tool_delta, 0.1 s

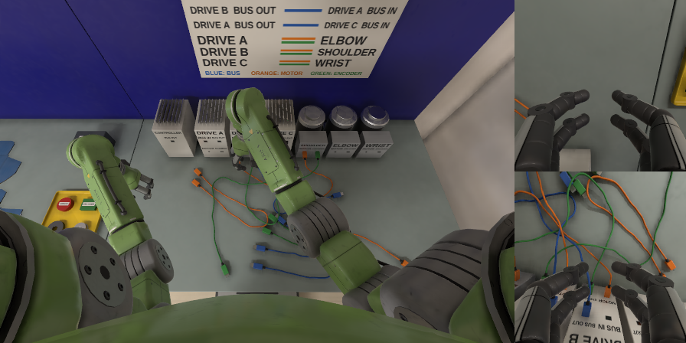R -25 640 379, 0 100 1, -97 0 -23, 29, tips 18 -22 147, 18 23 146, -18 23 147, -18 -23 146. L -396 703 297, 0 100 2, -100 0 0, 28, tips 19 22 147, 18 -22 147, -18 -22 147, -18 23 147. Base. Head 0 62. Camera 1648, 0 88 47, 100 0 0

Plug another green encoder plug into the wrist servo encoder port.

R525517502500501470499i500500500m500500500r500500500 L499500501500500500501t500500500i500501500m500500500r500500500 B500500500
